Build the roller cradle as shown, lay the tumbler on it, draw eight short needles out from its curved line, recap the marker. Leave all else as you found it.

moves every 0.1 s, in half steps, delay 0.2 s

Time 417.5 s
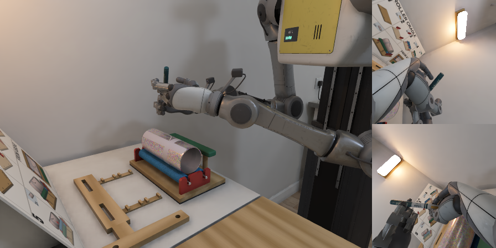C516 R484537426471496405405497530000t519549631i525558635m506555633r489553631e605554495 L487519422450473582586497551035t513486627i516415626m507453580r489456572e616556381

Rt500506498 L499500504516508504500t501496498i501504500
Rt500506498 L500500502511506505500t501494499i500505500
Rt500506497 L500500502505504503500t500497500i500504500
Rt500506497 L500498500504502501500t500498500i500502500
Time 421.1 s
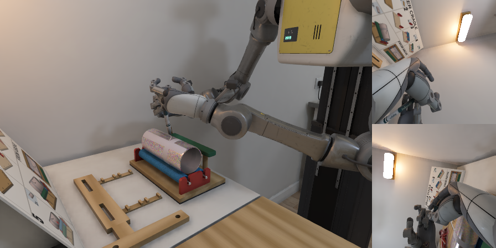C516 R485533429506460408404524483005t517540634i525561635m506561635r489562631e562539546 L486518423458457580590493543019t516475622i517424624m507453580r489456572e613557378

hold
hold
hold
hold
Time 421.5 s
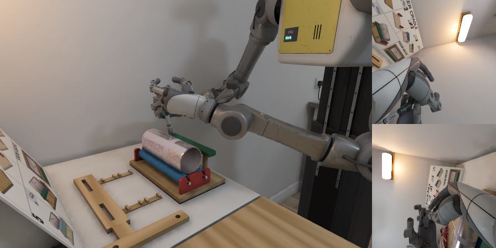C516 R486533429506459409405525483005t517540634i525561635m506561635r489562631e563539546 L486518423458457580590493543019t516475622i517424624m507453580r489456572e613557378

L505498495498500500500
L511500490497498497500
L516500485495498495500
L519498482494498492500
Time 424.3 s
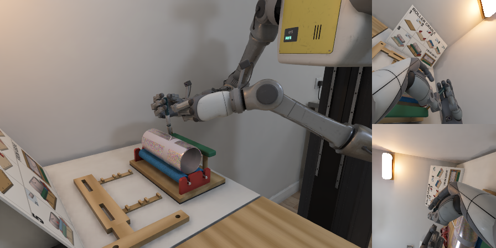C516 R486533429506459409405525483005t517540634i525561635m506561635r489562631e563539546 L498535421438518576574481565019t516475622i517424624m507453580r489456572e628555384

L498516510490496491500e482502498
L495516513490496489500e476502498
L491518512490498489500
L491518512490498489500e471504499
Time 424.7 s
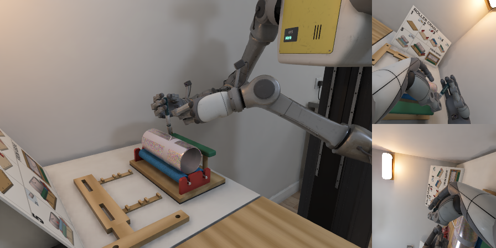C516 R486532429506459409405525483005t517540634i525561635m506561635r489562631e563539546 L498539423437529573570481568019t516475622i517424624m507453580r489456572e625556383

L491518512490496491500e470502497
L491518512490496491500e470502497
L490516514492496492500e464502489
L487516518494498492500e458502479
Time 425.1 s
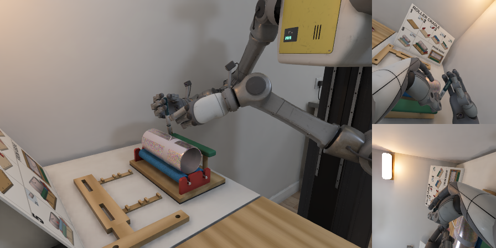C516 R486533429506459409405525483005t517540634i525561635m506561635r489562631e563539546 L495544426438539568567481572019t516475622i517424624m507453580r489456572e619556383

L484516517495498495500e457500475
L484514517e459500473
L488510514e467500475
R502498499 L494504509
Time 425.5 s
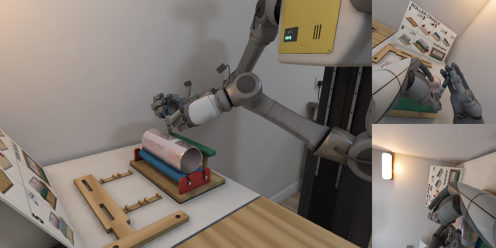C516 R486533429506459409405525483005t517540634i525561635m506561635r489562631e563539546 L492548429438545565565481574019t516475622i517424624m507453580r489456572e611556379

L498500501e486498490
hold
L502498499
hold
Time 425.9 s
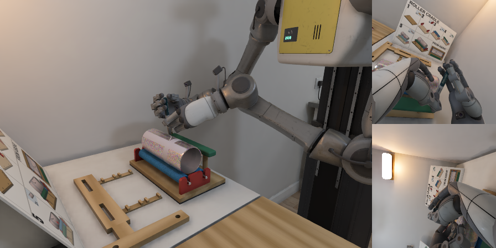C516 R486533429506459409405525483005t517540634i525561635m506561635r489562631e563539546 L490550431439545565565481574019t516475622i517424624m507453580r489456572e606556376

Lt500498500i500502500
L500498502t500499500i500501500e489500493
L497500503t500496499i500504499m500500499r500500498e483498486
L495500505t500498500i500501500m499500500r500501500e477498484
L495500505t500499500i500501500m499500500e475496484
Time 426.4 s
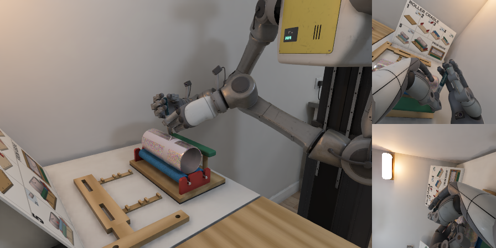C516 R486533429506459409405525483005t517540634i525561635m506561635r489562631e563539546 L489550432439545565565481574018t516473622i517425624m507453580r489456572e605556375

L492498506t500496499i500503499m500500499r500500499
L492498508498502500500t500499500i500501500m501500500r500499500e474496487
L492498508t500497499i500503499m501500499r500500499e469496482
L492500506500500500500t500501501i500500501m500500501r500500501e473496485
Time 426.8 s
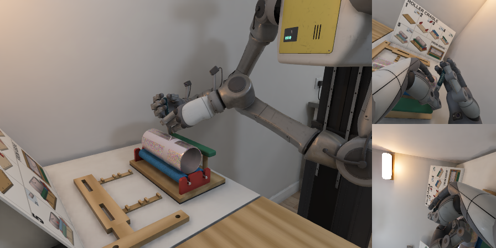C516 R486533429506459409405525483005t517540634i525561635m506561635r489562631e563539546 L487550433439545565565481574013t516470622i518428623m506453579r489457571e601556373

L495500505
L497498503
hold
hold
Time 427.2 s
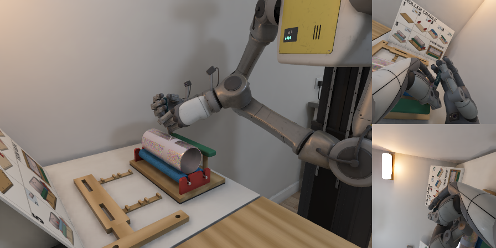C516 R486533429506460409405525483005t517540634i525561635m506561635r489562631e563539546 L486550435439545565565481574013t516470622i518428624m507453580r489456571e596555370

hold
Lt500498500i500502500
Lt501494500i501505500
Li501505500
Lt501494500i500505500
Lt501494500i500505500
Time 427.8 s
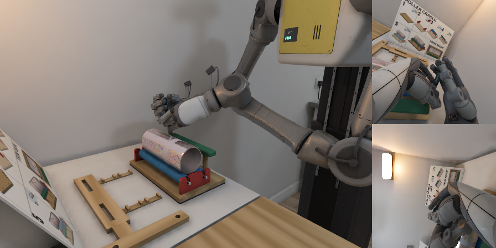C516 R486533429506459409405525483005t517540634i525561635m506561635r489562631e563539546 L485550435439545565565481574010t517468623i518430624m507453580r489456571e596555370

Lt501494500i500505500
Lt501494500i501506500
Lt500497498i500503498
Lt500495497i501506496m500500497r500500497
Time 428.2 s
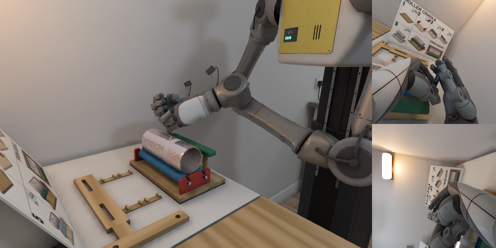C516 R486533429506459409405525483005t517540634i525561635m506561635r489562631e563539546 L485550435439545565565481574001t518461623i518435625m507453580r489456571e596555370

Lt500495497
Lt500494499i501506498m500500496r500500497
Lm500500497r500500497
Lt500494498m500500497r500500497
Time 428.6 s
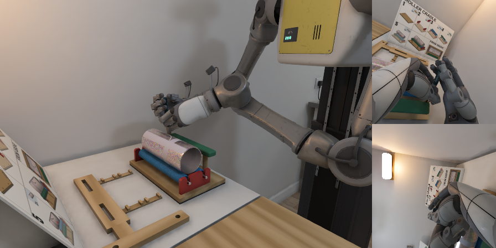C516 R486533429506459409405525483005t517540634i525561635m506561635r489562631e563539546 L485550435439545565565481574000t518461622i519436623m507453578r489456569e596555370

Lt500494498m500500497r500500497
Lt500494498m500500497r500499497
Rt500498500i500502500m500502500r500502500
Rt499494500i500505500m500506500r500505500 Lt500495498m500499497r500499498
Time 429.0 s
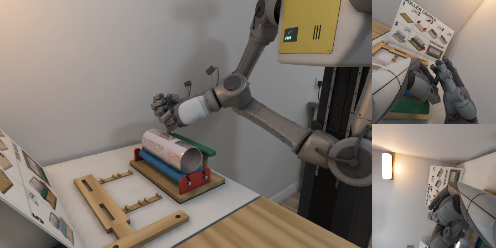C516 R486533429506459409405525483005t517540634i525561635m506561635r489562631e563539546 L485550435439545565565481574000t518460623i519436624m507453573r489456565e596555370

Rt499491500i500508500m500509500r500508500
Rt498490500i500510500m500510500r500510500
Rt498489500i500511500m500511500r500511500 Lr500499499
Rt498490500i500510500m500510500r500510500
hold
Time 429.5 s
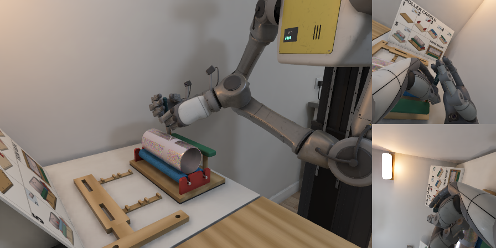C516 R486533429506459409405525483022t515532634i525569635m506570635r489570631e563539546 L485550435439545565565481574000t518461622i519436624m507452570r489455563e596555370

hold
hold
hold
hold
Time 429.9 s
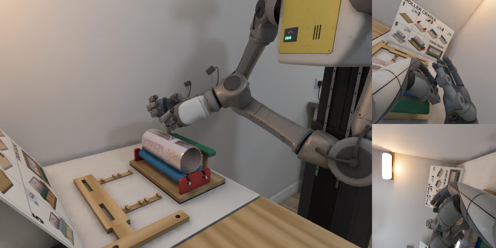C516 R486533429506459409405525483041t514522634i525579635m506580635r489580631e563539546 L485550435439545565565481574000t518461622i519436624m507452570r489454562e596555370

hold
L506496493
L510492484
L517484473502500500500e500496465
L521478466503500503500
L520474462505498503500e515496465
L519470457509496504500
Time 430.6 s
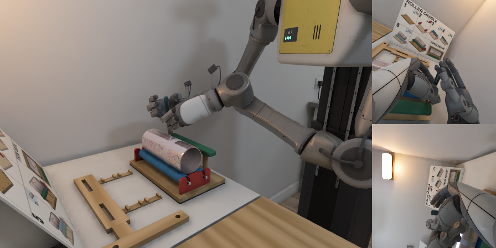C516 R486533429506459409405525483041t514522634i525579635m506580635r489580631e563539546 L487548432439545565565481574000t518461622i519436624m507452570r489454562e596555367

L519470455511496507500
L521470458511498507500e530498470
L520468460513496507500
L517466463514496510500
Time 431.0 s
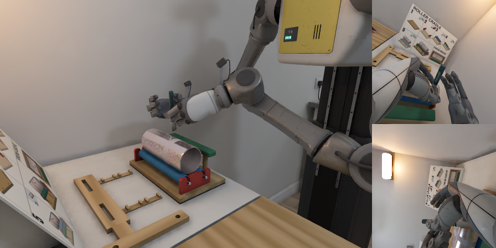C516 R486533429506459409405525483041t514522634i525579635m506580635r489580631e562539546 L491542423436539566564479574000t518461622i519436624m507452570r489454562e601554360

L514464468516496510500e526500486
L513464474518494511500
L511462474520494511500
L511462474519494513500e527500500
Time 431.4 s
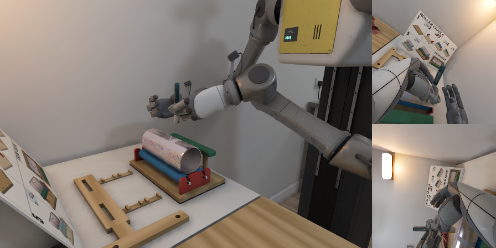C516 R486533429506460409405525483041t514522634i525579635m506580635r489580631e563539546 L494535415433528568564475573000t518461622i519436624m507452570r489454562e608554356

L511464474519494513500
L513464474518494511500
L513462474518494511500
L511462474520494511500e522500510
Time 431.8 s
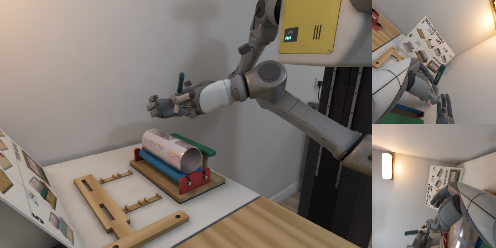C516 R486533429506459409405525483041t514522634i525579635m506580635r489580631e563539546 L496526410428512568563470572000t518461622i519436624m507452570r489454562e614554356

L509462473520494511500
L509464473518494511500
L508466475518494511500
L509468480516494510500e513502514
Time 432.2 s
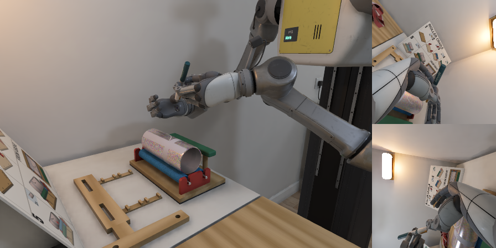C516 R486533429506460409405525483041t514522634i525579635m506580635r489580631e563539546 L497517404425497566562464570000t518461622i519436624m507452570r489454562e619554358

L508476485511496507500
L507484489507498506500
L504492493505498503500
hold
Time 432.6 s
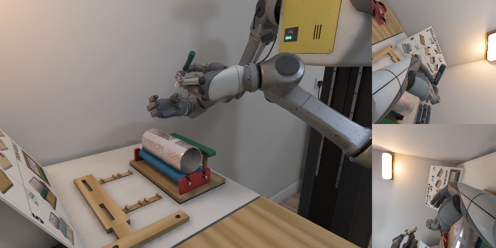C516 R486533429506459409405525483041t514522634i525579635m506580635r489580631e562539546 L499511399423485562562460568000t518461622i519436624m507452570r489454562e621554360

hold
L502498500
R501500496500498498500
R496504491500496492500
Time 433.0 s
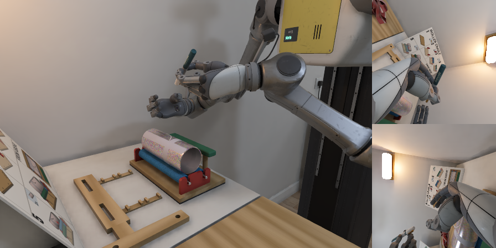C516 R486533429506460409405525483041t514522634i525579635m506580635r489580631e562539546 L499510399423483561562460567000t518461622i519436624m507452570r489454562e622555361

R489506485500492482500e483500494
R487508476500484473500
R495498470497476468500e470498488
R498506501499500498500 B500500499
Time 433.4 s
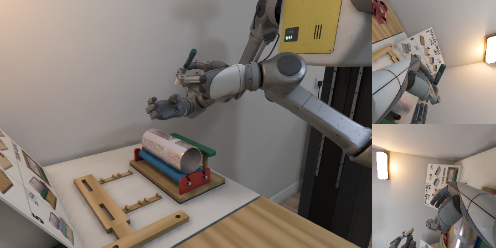C516 R485534428505459409407532480041t514522634i525579635m506580635r489580631e561539545 L499510399423483561562460567000t518461622i519436624m507452570r489454562e622555361

hold
hold
hold
hold
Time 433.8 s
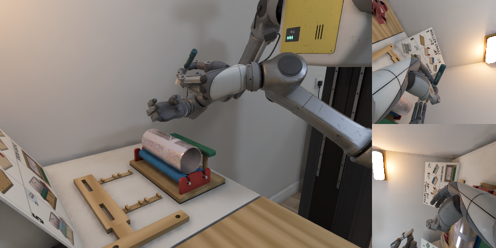C516 R485534427505458409408533479042t514522634i525579635m506580635r489580631e560539545 L499510398423482561562460567000t518461622i519436624m507452570r489454562e622555361

R502500499
R506500493
R511500490
R513496489
R510496492
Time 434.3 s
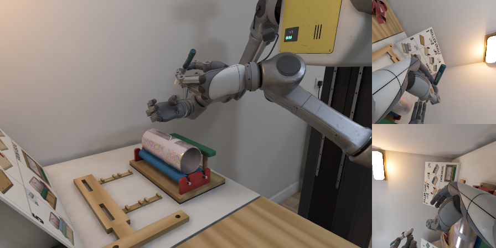C516 R485534426505458409408534479042t514522634i525579635m506580635r489580631e562540543 L498510399423483561562460567000t518461622i519436624m507452570r489454562e622555361

hold
hold
hold
Ri500501500
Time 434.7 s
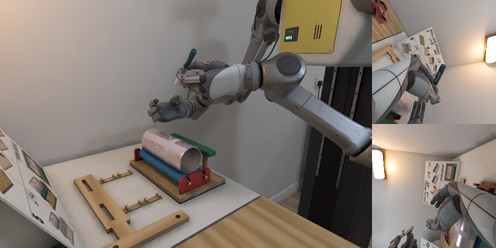C516 R487534425505458409408533479042t514522634i525579635m506580635r489580631e565542541 L499510399423483561562460567000t518461622i519436624m507452570r489454562e622555361

Rt499495501i500507502m500503501r500498499
Rt497485501i500515502m500512501r499482490
Rt496475500i500525500m500523501r499468472
Rt496475498i500524498m500527499r501467454
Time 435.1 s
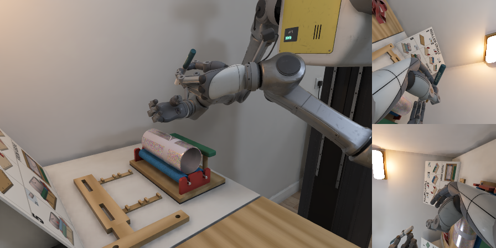C516 R486534425505458409408533479044t514521634i525582636m506581636r489580631e565542541 L499510399423483561562460567000t518461622i519436624m507452570r489454562e622555361

Rt497483497i500514498m500520498r501483454
Rt499492498i500507498r501496472
Rr501500491
Rm500501500r500501496
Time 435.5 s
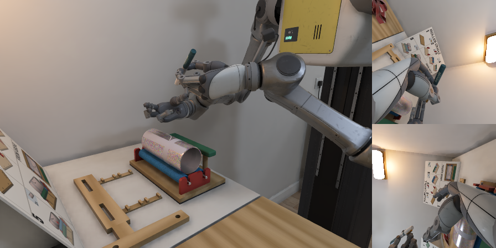C516 R486534425505458409408534479100t509493634i525610636m507609636r488542584e565542541 L499510399423483561562460567000t518461622i519436624m507452570r489454562e622555361

hold
Rr500501498
hold
R501498496499496496500
R500496490498490489500
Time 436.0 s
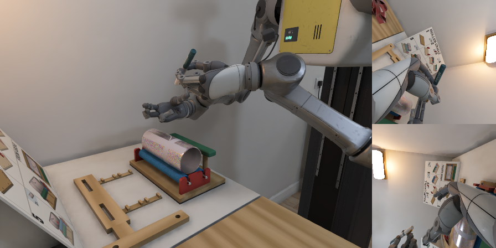C516 R486534425505458409408534479104t509490633i525612635m507613635r489543571e565542541 L499510399423483561562460567000t518461622i519436624m507452570r489454562e622555361

R500494482497482481500e476498496 Lt500495499i501507497
R504486476494474474500
R511470472493466471500
R519458474490462473500
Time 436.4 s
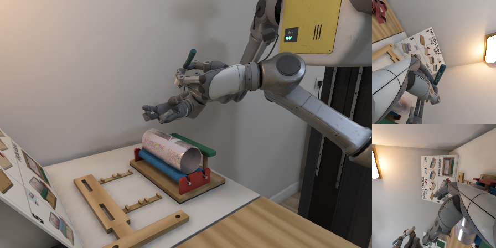C516 R486533422509455411415543469104t509490633i525613635m507613635r489543571e561541541 L499510399423483561562460567000t518461623i519436624m507452570r489454562e622555361

R526448478487462476500e462488495
R524448485486466480500e461484499
R497502503500500498500 B500500500
hold
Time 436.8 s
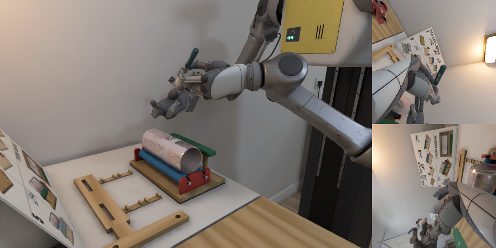C516 R491526417519446418432553450104t509490633i525613635m507613635r489543571e554540540 L500509398423482561562460567000t518461623i519436624m507452570r489454562e622555361

hold
R494500507500500502500
R492500506
hold
